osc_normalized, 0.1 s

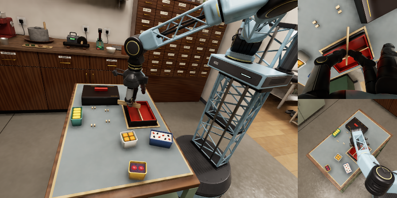R 724 -27 92, -5 -6 -100, -65 -76 8, 1, tips 0 -14 176, 30 111 168, 0 10 178, -30 112 167. Camera 1006 586 497, -46 -74 -49, -88 44 16

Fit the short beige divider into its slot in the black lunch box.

[-0.047, -0.004, -0.001, 0.003, 0.011, 0.108, 1.00, 0.000, 0.000, 0.000, 0.000, 0.000, 0.000, 0.000, 0.000, 0.000, 0.000, 0.000, 0.000]
